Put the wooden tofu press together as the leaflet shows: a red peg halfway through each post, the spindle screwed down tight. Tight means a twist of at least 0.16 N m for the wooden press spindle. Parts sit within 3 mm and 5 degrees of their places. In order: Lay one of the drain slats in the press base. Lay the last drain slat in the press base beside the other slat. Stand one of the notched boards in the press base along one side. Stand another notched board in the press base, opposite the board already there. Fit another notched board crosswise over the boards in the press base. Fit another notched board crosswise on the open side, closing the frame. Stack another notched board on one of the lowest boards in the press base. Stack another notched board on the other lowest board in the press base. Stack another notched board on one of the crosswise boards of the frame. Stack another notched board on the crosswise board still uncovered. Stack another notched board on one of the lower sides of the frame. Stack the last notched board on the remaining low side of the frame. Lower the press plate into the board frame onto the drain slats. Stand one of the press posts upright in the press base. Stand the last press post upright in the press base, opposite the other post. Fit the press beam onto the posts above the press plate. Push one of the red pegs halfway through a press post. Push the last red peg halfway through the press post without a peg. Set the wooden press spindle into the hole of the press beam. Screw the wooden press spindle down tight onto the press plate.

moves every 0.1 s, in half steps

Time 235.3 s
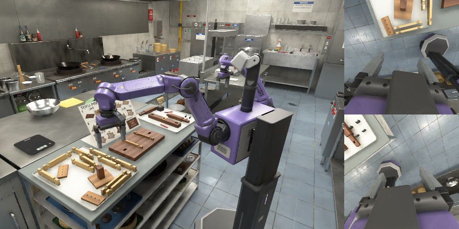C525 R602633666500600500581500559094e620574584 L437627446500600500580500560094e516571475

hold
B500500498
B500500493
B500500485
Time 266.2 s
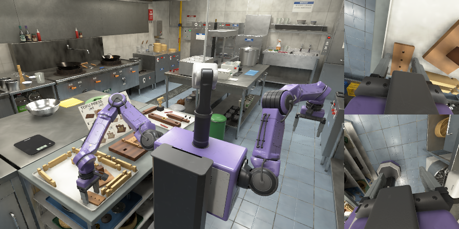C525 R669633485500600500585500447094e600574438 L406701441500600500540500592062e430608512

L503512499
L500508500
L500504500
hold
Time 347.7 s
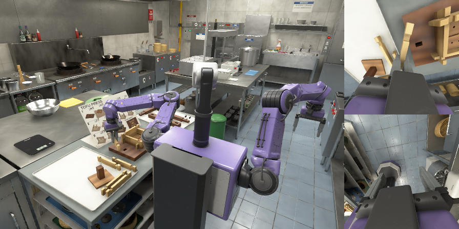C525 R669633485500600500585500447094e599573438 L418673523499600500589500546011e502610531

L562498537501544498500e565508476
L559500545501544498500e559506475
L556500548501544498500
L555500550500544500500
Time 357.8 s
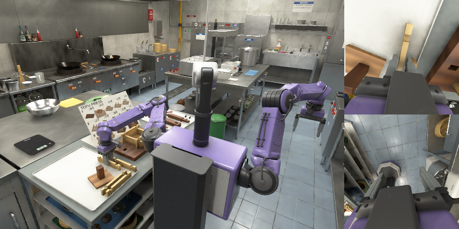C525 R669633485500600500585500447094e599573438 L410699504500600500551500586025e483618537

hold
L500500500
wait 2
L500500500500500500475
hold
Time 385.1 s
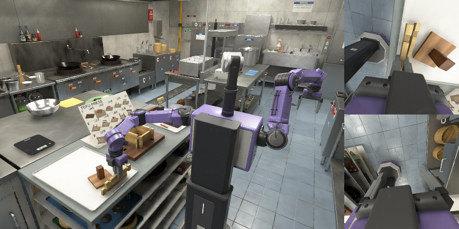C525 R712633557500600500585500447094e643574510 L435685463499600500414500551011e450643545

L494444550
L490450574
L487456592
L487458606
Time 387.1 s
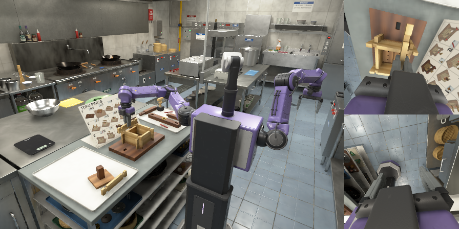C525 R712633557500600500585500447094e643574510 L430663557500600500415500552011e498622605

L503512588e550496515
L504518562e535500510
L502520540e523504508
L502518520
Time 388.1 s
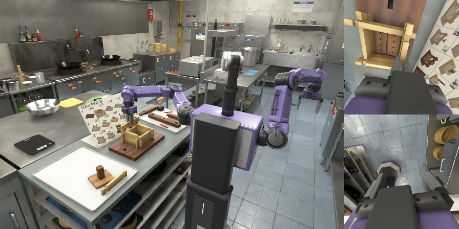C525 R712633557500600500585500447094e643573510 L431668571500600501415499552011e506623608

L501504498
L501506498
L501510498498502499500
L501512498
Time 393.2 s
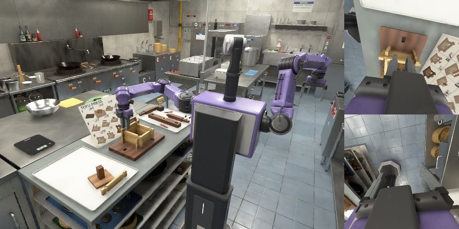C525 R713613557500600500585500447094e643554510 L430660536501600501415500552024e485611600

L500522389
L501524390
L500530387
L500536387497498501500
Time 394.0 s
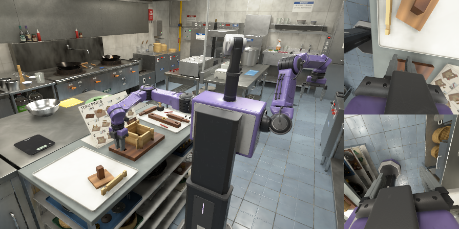C525 R712613557500600500585500447094e643553510 L430671499500600500414500551024e460614575

L494536391
L494536391
L493538395
L494540406499498502500
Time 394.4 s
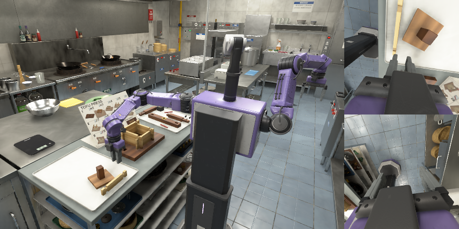C525 R712613557500600500585500447094e643553510 L429678477501600500414500551024e453617558

L494540421
L496540444
L496540464
L495536481
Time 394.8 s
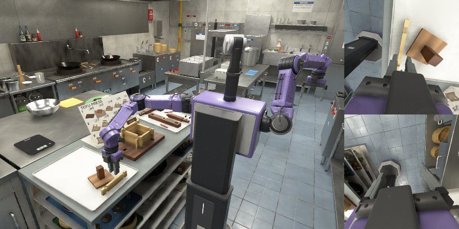C525 R712613557500600500585500447094e643553510 L429685466500600501414500551024e450619546

L497528492
L496520498
L497514501
hold
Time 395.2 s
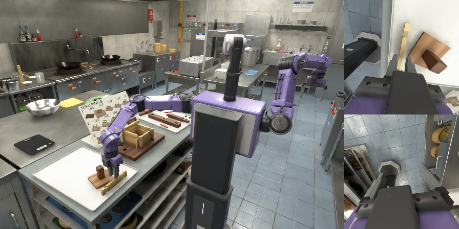C525 R712613557500600500585500447094e643553510 L428689465500600500414500551024e450620545

L500504500
hold
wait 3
L501504498
L501508498
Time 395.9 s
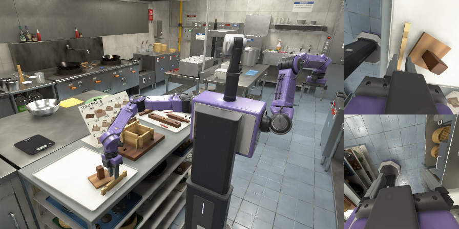C525 R712613557500600500585500447094e643553510 L428690465500600500414500551024e450620545

L502512496
L501516498
L503520499
L502524501500502500500
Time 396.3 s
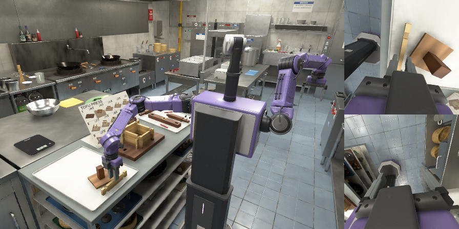C525 R712613557500600500585500447094e643553510 L428693464500600500414500551024e450621544

L500526500
L498524499
L498520499
L500514500
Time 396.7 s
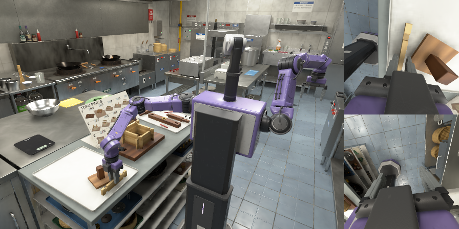C525 R712613557500600500585500447094e643553510 L428697464500600500414500551024e450622543

hold
L502504501
hold
hold
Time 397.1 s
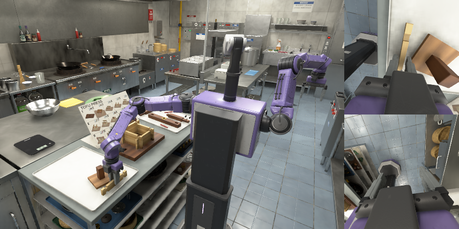C525 R712613557500600500585500447094e643553510 L428698464500600500414500551024e450623543

hold
L500500500500500500476
Le501508503
hold
hold
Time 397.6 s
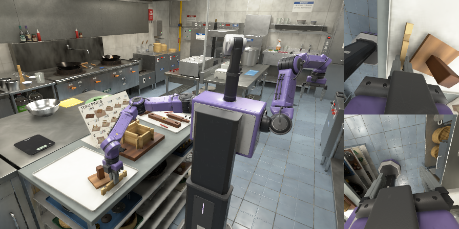C525 R712613557500600500585500447094e643554510 L428698464500600500414500551011e450623543

hold
hold
L501494498
L501488498
L501476498
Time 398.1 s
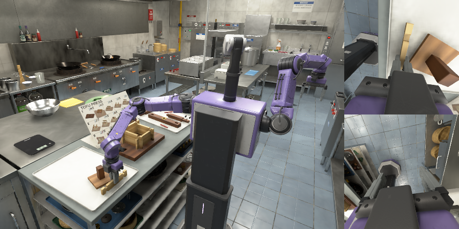C525 R712613557500600500585500447094e643554510 L428697464500600500414500551011e450623544

L501466498
L502452496
L502444496
L502438501
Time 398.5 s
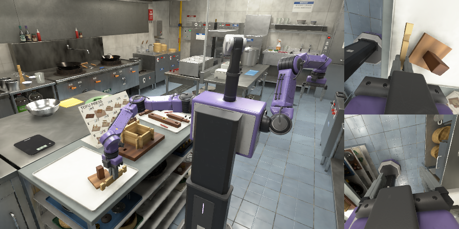C525 R712613557500600500585500447094e643554510 L429689464500600500414500551011e450621544

L503438508
L504438521
L505440539
L505442561
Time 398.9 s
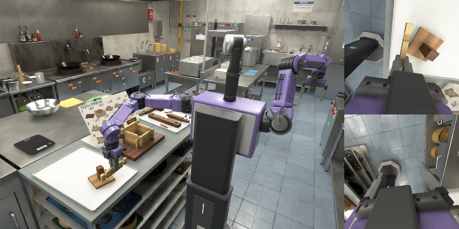C525 R712613557500600500585500447094e643554510 L429678468499600500414500551011e451617549

L507446581
L510448598
L515450608
L517454612
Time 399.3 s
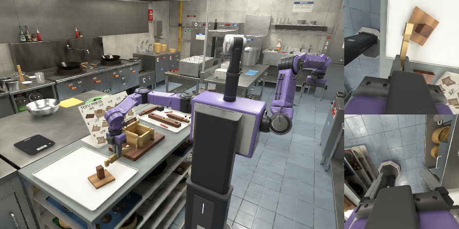C525 R712613557500600500585500447094e643554510 L431669485499600499414500551011e455615564

L524460612
L531470611503502499500
Re501500498 L539480612e568496596
L543488612
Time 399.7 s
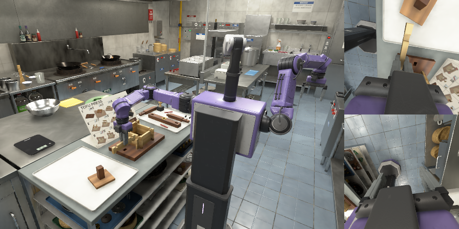C525 R712613557500600500585500447094e643554510 L436663505499600499415500552011e465615582

L547494614
L547500614
L549504614
L548502616501502498500e620498575
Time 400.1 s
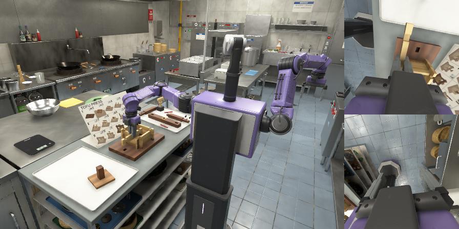C525 R712613557500600500585500447094e643554510 L443663522499600500415499552011e481614598

L547498618e627496563
L546498616e632494552
L547500609503500499500e632490541
L542506596e617492526
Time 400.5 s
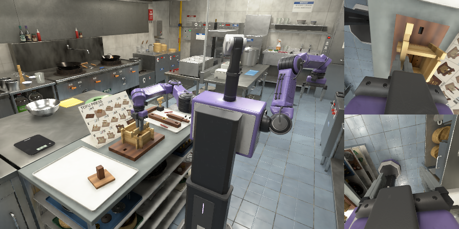C525 R713613558500600500585500447094e643553510 L453663545499600500415500553011e505614608

L536512578503500499500e600494516
L526518557e571496506
L516520539e549498503
L508520521
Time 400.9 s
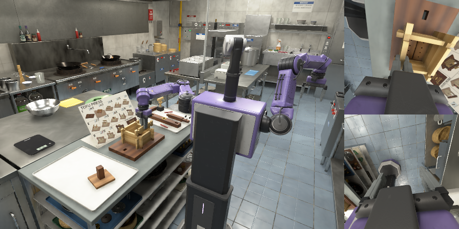C525 R713613557500600500585500447094e643554510 L457666554500600500415500553011e519613610

L502516510
hold
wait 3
L500500500
L502502501
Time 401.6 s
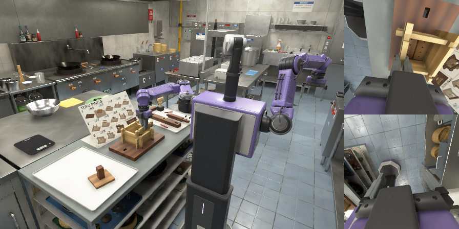C525 R713613557500600500585500447094e643554510 L457668555500600501415500553011e521613610

L502504501
L503506499
L501508498
L500510500
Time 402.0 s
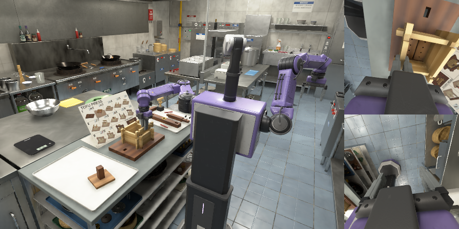C525 R713613557500600500585500447094e643554510 L457669555500600501415500553011e521614610

L500514500
L499516502
L499516502
L499514502
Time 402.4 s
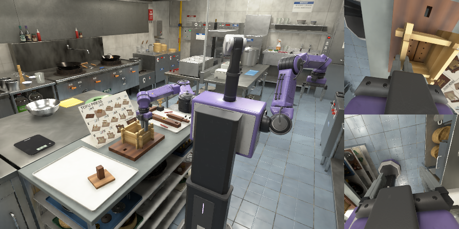C525 R712613557500600500585500447094e643554510 L457672555500600501415500553011e521614610

L500512500
L500510500
L500508500
L500506500e502510501
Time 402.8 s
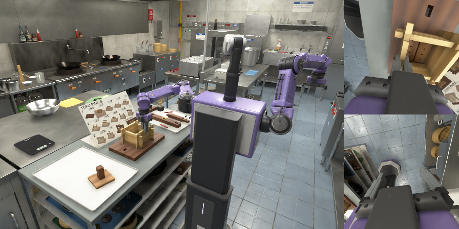C525 R712613557500600500585500447094e643554510 L457674555500600500415500553011e521614610

hold
hold
L500504500
hold
hold
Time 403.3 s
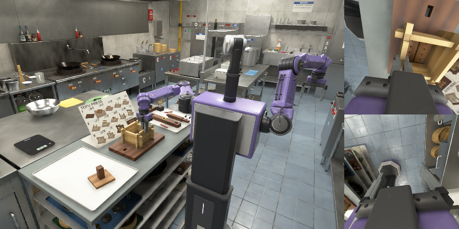C525 R713613557500600500585500447094e643554510 L457674555499600500415499553011e521616610

L500504500501500498514
L500504500501500498513
hold
hold
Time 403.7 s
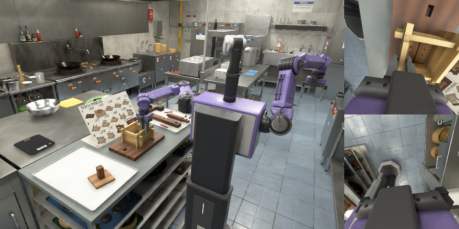C525 R712613557500600500585500447094e643554510 L457674555500600500415500553024e521616610

hold
hold
L500496500
L500492500
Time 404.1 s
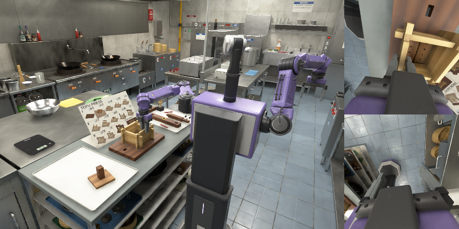C525 R713613557500600500585500447094e643554510 L457674555500600501415500553024e521615610

L500484500
L501476498
L499466493
L494462489500502500522
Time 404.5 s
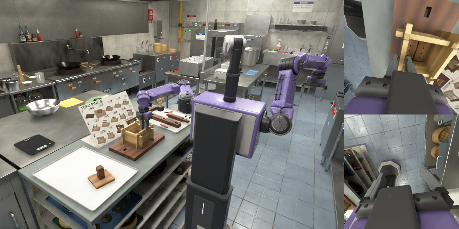C525 R713613557500600500585500447094e643554510 L457669555500600501415500553024e521614610

L486464477
L474470463498504499500e445502496
L460478441498504499500e413508489
L446484423500506500500e387510480
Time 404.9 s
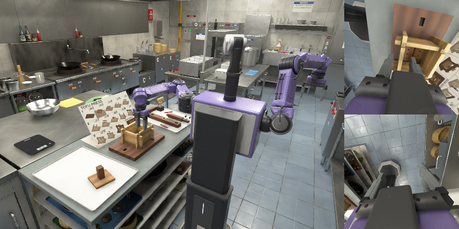C525 R713613557499600500585500447094e643553510 L452664548500600500416500555046e512613610

L438492411500508500500e374508468
L435496403499510502500e373506457
L432502399499510502500e376506445
L431506397499510502500e380506434
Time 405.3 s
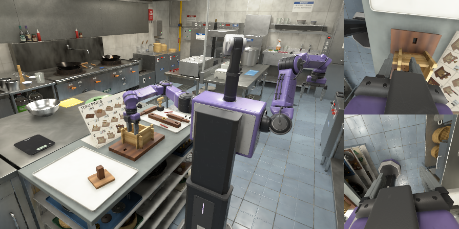C525 R712613557500600500585500447094e643554510 L441664531500600500420500560046e489614602

L434510396499508502500
L438510395499508502500
L438514395499510502500
L438518395499510502500
